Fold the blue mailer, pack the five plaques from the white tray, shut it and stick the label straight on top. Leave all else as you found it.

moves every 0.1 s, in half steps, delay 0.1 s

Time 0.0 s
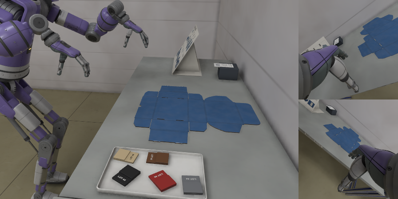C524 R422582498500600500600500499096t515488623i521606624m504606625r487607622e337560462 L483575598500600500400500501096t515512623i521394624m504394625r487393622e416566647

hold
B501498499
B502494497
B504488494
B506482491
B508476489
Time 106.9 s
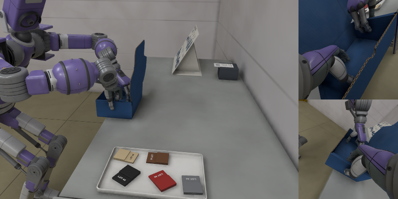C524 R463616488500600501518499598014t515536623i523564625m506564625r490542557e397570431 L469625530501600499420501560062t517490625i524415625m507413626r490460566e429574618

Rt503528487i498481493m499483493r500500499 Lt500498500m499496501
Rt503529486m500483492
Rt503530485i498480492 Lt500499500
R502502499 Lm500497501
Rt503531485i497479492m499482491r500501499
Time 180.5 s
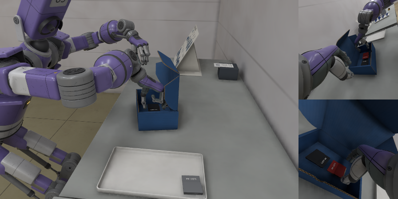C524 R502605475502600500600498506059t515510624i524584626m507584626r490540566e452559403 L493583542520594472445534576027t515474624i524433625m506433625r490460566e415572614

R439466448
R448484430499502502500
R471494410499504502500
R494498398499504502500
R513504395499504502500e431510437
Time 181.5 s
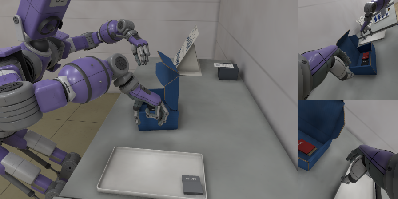C524 R504604428501600500600499501058t515510624i524583626m507583626r490540566e425562376 L493583542520594472445534576027t515474624i524433625m506433625r490460566e415572614

R552514405498504499500
R552514407499504498500e493504496
R552514407501504498500e500502500
R550514406500504500500e509502505
R549516408498504499500
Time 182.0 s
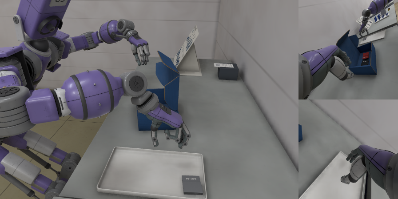C524 R519608403501600500600499497058t515510624i524583626m507583626r490540566e424564376 L493583542520594472445534576027t515474624i524433625m506433625r490460566e415572614

R552516407499504498500
R550514411501504498500
R543512421
R528508450498502499500
R513504477
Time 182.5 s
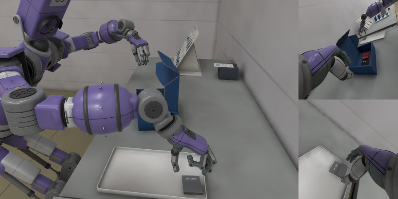C524 R530612381501600500600499495058t515510624i524583626m507583626r490540566e431566380 L493583542520594472445534576027t515474624i524433625m506433625r490460566e415572614

R506500495
hold
R500500500
hold
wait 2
R486526510501498504500
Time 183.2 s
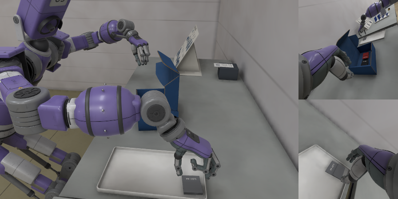C524 R531612380501600499600499494058t515510624i524583626m507583626r490540566e432567381 L493583542520594472445534576027t515474624i524433625m506433625r490460566e415572614

R475550520501498509500
R478550516502498507500
R489534509501498504500
R495522503
R497516503
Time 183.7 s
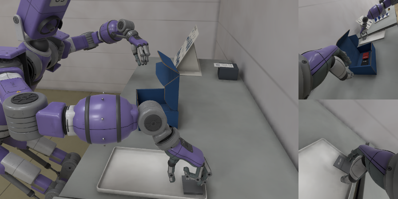C524 R527622383496600500600504496058t515510624i524583626m507583626r490540566e430570379 L493583542520594472445534576027t515474624i524433625m506433625r490460566e415572614

R491510501
R484506499e488494490
R481506500
R481504500
R488494498
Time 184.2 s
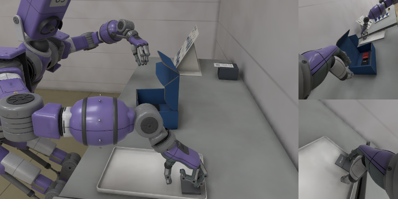C524 R524623384497600500600503496059t515510624i524583626m507584625r490540566e426569377 L493583542520594472445534576027t515474624i524433625m506433625r490460566e415573614

R499480498
R517466491501500496500
R532466485501500490500
R527476487
R512490493499500498500
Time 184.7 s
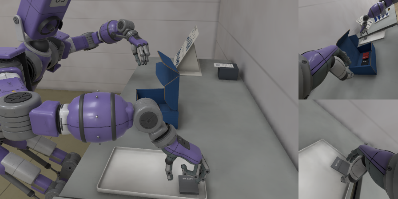C524 R527616381501600501600499496058t515510624i524583626m507583626r490540566e429568378 L493583542520594472445534576027t515474624i524433625m506433625r490460566e415573613

R503496497499500498500
hold
R500500500
hold
R501504502
R503520511500504500500
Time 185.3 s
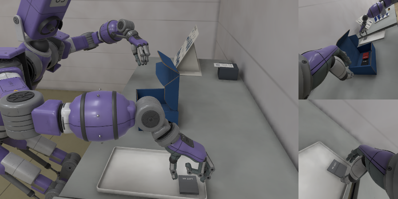C524 R528616381502600500600498496058t515510624i524583626m507583626r490540566e429568378 L493583542520594472445534576027t515474624i524433625m506433625r490460566e415573613

R504536520499506502500
R503540518
R501536509500502500500
R501526502
R500514500
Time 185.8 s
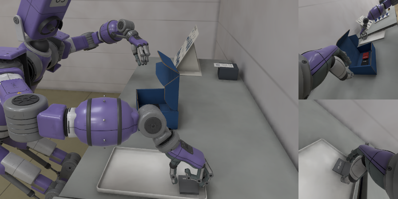C524 R529624384501600500600499493058t515510624i524583626m507583626r490540566e430571379 L493583542520594472445534576027t515474624i524433625m506433625r490460566e415573613

R500510500
Rm500502500
Rm500503500
Rt500503500i500498500m500498500
Rt500508500i500492500m500492500
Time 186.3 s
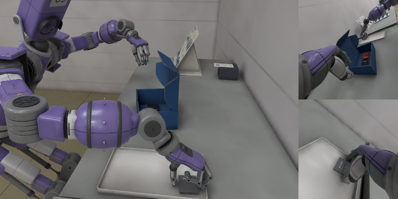C524 R529625384502600500600498493057t515510624i524583626m507581625r490540566e430571379 L493583542520594472445534576027t515474624i524433625m506433625r490460566e415573613

Rt500512500i500488500m500490501
Rt500504500i500499500m500499500
Rt500509499i500500499m500499499r500500499
Rt501515498i499498499m500497498r500500497
R501502498t501515498i499495499m499494498
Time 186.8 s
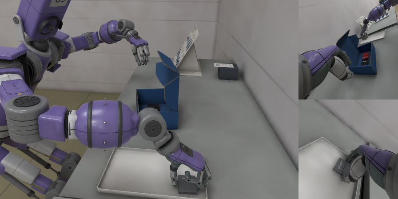C524 R529625384501600500600499493049t515514624i524578625m507577625r490540565e430571379 L493583542520594472445534576027t515474624i524433625m506433625r490460566e415573613

R501492498t501516498i499493499m499491498r500500497
R500478500i500492499r500500497e494484498
R496454505
R491442516r500500497
R476450545500498500500i499493499r500501497
